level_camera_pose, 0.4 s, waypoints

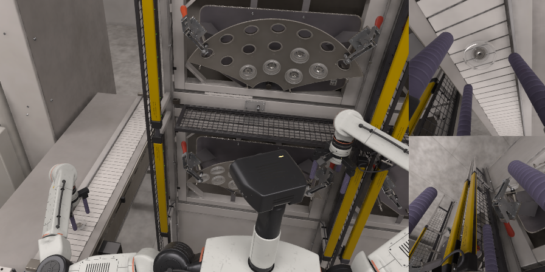R 474 872 945, 0 100 0, -99 0 16, 116. L -519 1168 1001, 0 100 0, -96 0 28, 93. Camera 1236, 1 59 81, 100 -2 0
R618718486500600500401500516116 L370792500500600500404500528093

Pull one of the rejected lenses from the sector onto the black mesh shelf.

L370803503500600500404500528083
